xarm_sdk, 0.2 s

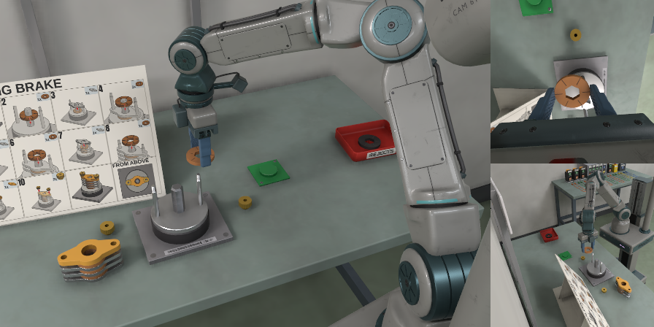R 557 162 1019, 0 0 -100, -99 17 0, 56. Camera -237 526 1657, 68 -40 -61, -52 -86 -1
arm.set_servo_cartesian([556.7, 161.6, 1018.7, 179.9, -0.2, -99.7])
arm.set_gripper_position(436)

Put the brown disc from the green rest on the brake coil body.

arm.set_servo_cartesian([545.6, 207.8, 1010.6, 179.9, -0.1, -99.7])
arm.set_gripper_position(360)
